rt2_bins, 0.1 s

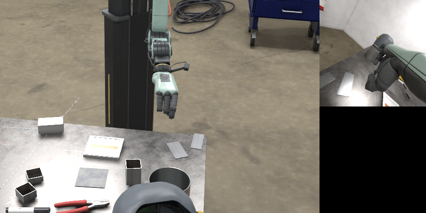R 525 -314 139, 29 -22 -93, 78 -51 36, 23, tips 22 27 129, 23 86 131, 8 52 90, -14 48 80. Camera 1717 -1392 1164, -65 56 -52, 63 77 4

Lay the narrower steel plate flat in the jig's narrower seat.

0 130 136 123 126 137 150 205 128 128 128 128 128 128 128 128 128 128 128 128
